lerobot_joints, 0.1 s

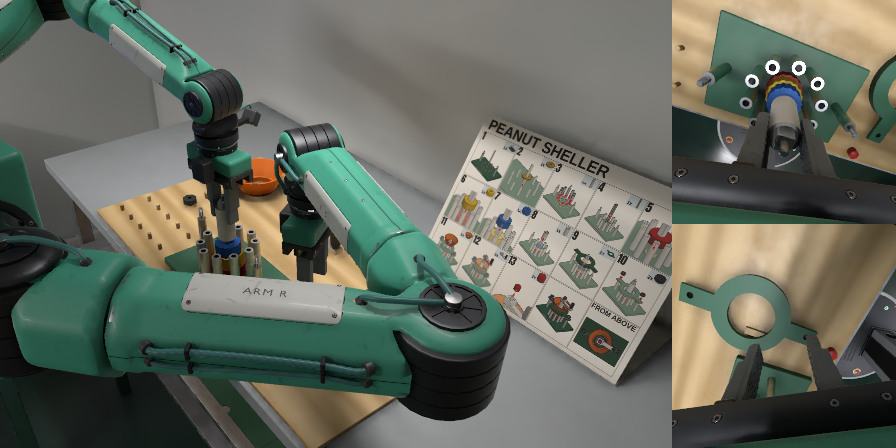R joints 88 59 -86 124 -90 93 -46, 473 -256 141, 0 0 -100, -93 -36 0, 45. L joints 113 12 -111 105 109 -69 86, 488 -34 155, 0 0 -100, 1 -100 0, 30. Torso joints 629. Camera -71 -777 723, 63 55 -54, 66 -75 1
{"right_j1.pos": 88.1, "right_j2.pos": 58.5, "right_j3.pos": -85.7, "right_j4.pos": 123.8, "right_j5.pos": -89.8, "right_j6.pos": 92.9, "right_j7.pos": -46.0, "right_grip.pos": 41, "left_j1.pos": 113.3, "left_j2.pos": 12.0, "left_j3.pos": -111.3, "left_j4.pos": 105.0, "left_j5.pos": 108.9, "left_j6.pos": -69.4, "left_j7.pos": 85.6, "left_grip.pos": 27, "t1.pos": 628.9}

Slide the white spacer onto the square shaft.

{"right_j1.pos": 88.1, "right_j2.pos": 58.6, "right_j3.pos": -85.7, "right_j4.pos": 123.8, "right_j5.pos": -89.8, "right_j6.pos": 92.9, "right_j7.pos": -46.0, "right_grip.pos": 41, "left_j1.pos": 112.9, "left_j2.pos": 11.8, "left_j3.pos": -111.5, "left_j4.pos": 105.1, "left_j5.pos": 108.4, "left_j6.pos": -69.1, "left_j7.pos": 86.0, "left_grip.pos": 23, "t1.pos": 628.9}
